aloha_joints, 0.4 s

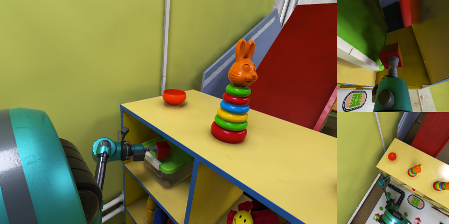R joints 41 1 35 119 101 81 -34, 303 -537 783, -36 -92 -12, -12 -8 99, 0. Torso joints 301. Camera -106 -190 1166, 66 -63 -40, -67 -74 7
[0.716, 0.023, 0.611, 2.084, 1.760, 1.421, -0.591, 0.00, 0.301]

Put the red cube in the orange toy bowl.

[0.869, -0.093, 0.534, 2.203, 1.723, 1.571, -0.765, 0.00, 0.301]
